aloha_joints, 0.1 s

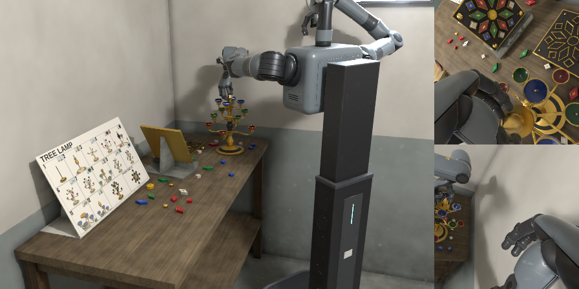R joints 26 94 27 128 104 -97 40, 422 -291 643, 0 1 -100, 99 16 1, 58, tips 17 10 123, 27 84 124, 6 84 124, -13 40 66. L joints 81 13 -58 42 71 -106 153, 688 36 322, 10 -42 -90, 37 -82 43, 32, tips 17 -22 123, 26 -71 124, 6 -70 125, -13 -40 66. Torso joints 828. Base. Camera -1132 1182 810, 81 -48 -34, -51 -86 -2
[1.422, 0.233, -1.004, 0.735, 1.233, -1.843, 2.672, 0.33, 0.017, -0.022, 0.123, 0.026, -0.071, 0.124, 0.006, -0.070, 0.125, -0.013, -0.040, 0.066, 0.450, 1.639, 0.477, 2.228, 1.817, -1.698, 0.702, 0.60, 0.017, 0.010, 0.123, 0.027, 0.084, 0.124, 0.006, 0.084, 0.124, -0.013, 0.040, 0.066, 0.828, 0.000, 0.000, 0.000]

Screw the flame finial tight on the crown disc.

[1.427, 0.204, -0.971, 0.686, 1.235, -1.861, 2.846, 0.18, 0.017, -0.031, 0.123, 0.025, -0.065, 0.124, 0.006, -0.065, 0.125, -0.013, -0.040, 0.066, 0.449, 1.637, 0.477, 2.227, 1.816, -1.698, 0.701, 0.60, 0.017, 0.010, 0.123, 0.027, 0.083, 0.124, 0.006, 0.084, 0.124, -0.013, 0.040, 0.066, 0.829, 0.000, 0.000, 0.000]
